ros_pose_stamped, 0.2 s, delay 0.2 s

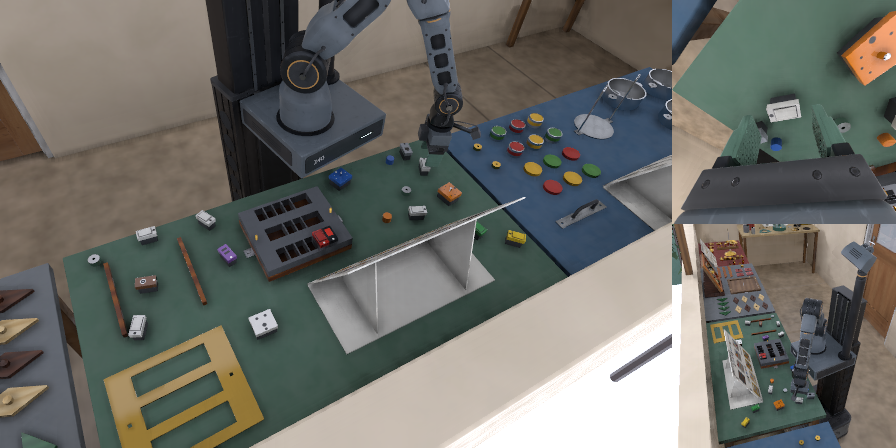R 320 249 72, 0 -1 -100, 78 -63 1, 64. Base. Camera 837 -615 919, -45 44 -78, 65 76 6
pose: {position: {x: 0.3201, y: 0.2488, z: 0.0718}, orientation: {x: 0.903, y: 0.429, z: -0.001, w: 0.004}}
gripper: {position: 0.0639}
base: {forward: 0.0000, left: 0.0000, turn_left: 0.000}

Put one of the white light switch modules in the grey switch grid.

pose: {position: {x: 0.3212, y: 0.2516, z: 0.0600}, orientation: {x: 0.903, y: 0.429, z: 0.000, w: 0.000}}
base: {forward: 0.0001, left: 0.0000, turn_left: 0.000}
